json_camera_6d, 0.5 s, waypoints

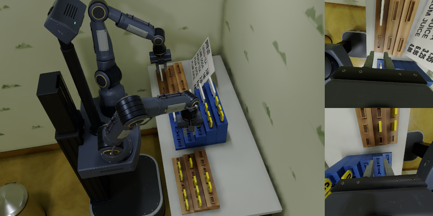R 127 115 1485, 8 65 76, -99 16 -3, 28. L -4 -210 1754, 8 65 75, 99 -15 3, 28. Base. Camera 1370, -8 -65 -75
{"right": {"position": [0.127, 0.115, 1.485], "rotation": [0.139, 0.743, -0.655, -0.987, 0.157, -0.031], "gripper": 0.028}, "left": {"position": [-0.004, -0.210, 1.754], "rotation": [-0.134, -0.743, 0.656, 0.988, -0.152, 0.030], "gripper": 0.028}, "base": [0.000, 0.000, 0.000]}

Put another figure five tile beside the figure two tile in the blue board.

{"right": {"position": [0.080, 0.231, 1.465], "rotation": [0.139, 0.742, -0.656, -0.987, 0.156, -0.033], "gripper": 0.028}, "left": {"position": [-0.004, -0.210, 1.754], "rotation": [-0.134, -0.744, 0.655, 0.988, -0.152, 0.030], "gripper": 0.028}, "base": [0.000, 0.000, 0.000]}
